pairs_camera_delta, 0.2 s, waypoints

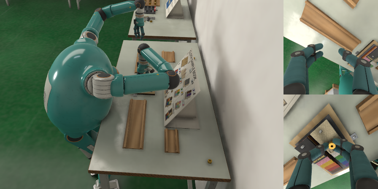R 8 -79 1510, -2 77 64, -63 49 -60, 9, tips 0 -13 145, 12 13 145, -12 14 146. L -16 -417 1705, -1 77 64, 44 57 -69, 40, tips 0 29 145, 12 -28 146, -12 -28 146. Base. Camera 1813, 1 -77 -64

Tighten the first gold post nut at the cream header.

R: position x=+0 y=+1 z=-1 rotation rx=-0.3 ry=+19.6 rz=+16.3 grip=-9 thumb thumb_x=+0 thumb_y=+8 thumb_z=-3 index index_x=+0 index_y=-5 index_z=-2 middle middle_x=+0 middle_y=-8 middle_z=-3 | L: position x=+0 y=+1 z=+0 rotation rx=+0.0 ry=+0.0 rz=+0.1 grip=-1 thumb thumb_x=+0 thumb_y=+0 thumb_z=+0 index index_x=+0 index_y=+0 index_z=+0 middle middle_x=+0 middle_y=+0 middle_z=+0 | base forward=+0 left=+0 turn_left=+0.0
